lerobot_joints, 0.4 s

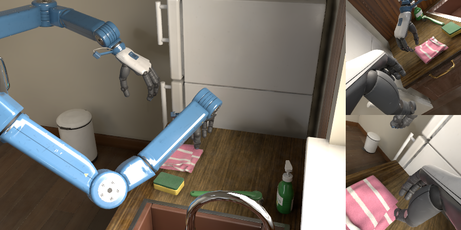R joints 37 27 -16 84 65 -88 -48, 793 -253 56, 1 4 -100, 40 92 4, 38, tips 21 37 177, 30 96 178, 5 96 178, -18 97 173, -39 100 155. L joints 83 40 -89 114 64 -58 35, 676 14 171, -1 0 -100, -70 72 1, 80, tips 21 -16 176, 29 -117 178, 6 -117 178, -17 -118 173, -39 -120 155. Torso joints 484. Camera 106 -1440 1001, 38 77 -52, 88 -47 -4
{"right_j1.pos": 36.9, "right_j2.pos": 26.5, "right_j3.pos": -15.9, "right_j4.pos": 83.9, "right_j5.pos": 64.9, "right_j6.pos": -88.3, "right_j7.pos": -47.9, "right_grip.pos": 28, "right_thumb_x.pos": 20.9, "right_thumb_y.pos": 37.2, "right_thumb_z.pos": 176.7, "right_index_x.pos": 30.1, "right_index_y.pos": 96.1, "right_index_z.pos": 177.7, "right_middle_x.pos": 5.4, "right_middle_y.pos": 95.9, "right_middle_z.pos": 177.9, "right_ring_x.pos": -18.0, "right_ring_y.pos": 96.9, "right_ring_z.pos": 172.6, "right_little_x.pos": -39.3, "right_little_y.pos": 99.9, "right_little_z.pos": 155.3, "left_j1.pos": 83.4, "left_j2.pos": 39.7, "left_j3.pos": -88.7, "left_j4.pos": 114.4, "left_j5.pos": 64.0, "left_j6.pos": -57.7, "left_j7.pos": 34.8, "left_grip.pos": 59, "left_thumb_x.pos": 21.5, "left_thumb_y.pos": -15.8, "left_thumb_z.pos": 176.3, "left_index_x.pos": 29.4, "left_index_y.pos": -117.0, "left_index_z.pos": 177.8, "left_middle_x.pos": 5.8, "left_middle_y.pos": -117.4, "left_middle_z.pos": 177.9, "left_ring_x.pos": -17.4, "left_ring_y.pos": -118.1, "left_ring_z.pos": 173.0, "left_little_x.pos": -39.4, "left_little_y.pos": -120.4, "left_little_z.pos": 155.3, "t1.pos": 483.9}

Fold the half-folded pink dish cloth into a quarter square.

{"right_j1.pos": 36.9, "right_j2.pos": 26.0, "right_j3.pos": -16.1, "right_j4.pos": 83.1, "right_j5.pos": 64.9, "right_j6.pos": -87.2, "right_j7.pos": -49.6, "right_grip.pos": 27, "right_thumb_x.pos": 20.9, "right_thumb_y.pos": 37.7, "right_thumb_z.pos": 176.8, "right_index_x.pos": 30.1, "right_index_y.pos": 96.1, "right_index_z.pos": 177.7, "right_middle_x.pos": 5.4, "right_middle_y.pos": 96.0, "right_middle_z.pos": 177.9, "right_ring_x.pos": -17.9, "right_ring_y.pos": 96.9, "right_ring_z.pos": 172.5, "right_little_x.pos": -38.6, "right_little_y.pos": 99.8, "right_little_z.pos": 155.3, "left_j1.pos": 83.4, "left_j2.pos": 39.7, "left_j3.pos": -88.7, "left_j4.pos": 114.4, "left_j5.pos": 64.0, "left_j6.pos": -57.6, "left_j7.pos": 34.7, "left_grip.pos": 59, "left_thumb_x.pos": 20.8, "left_thumb_y.pos": -15.4, "left_thumb_z.pos": 176.3, "left_index_x.pos": 29.4, "left_index_y.pos": -117.1, "left_index_z.pos": 177.8, "left_middle_x.pos": 5.3, "left_middle_y.pos": -117.0, "left_middle_z.pos": 177.9, "left_ring_x.pos": -17.4, "left_ring_y.pos": -117.6, "left_ring_z.pos": 173.0, "left_little_x.pos": -39.4, "left_little_y.pos": -120.4, "left_little_z.pos": 155.3, "t1.pos": 483.9}
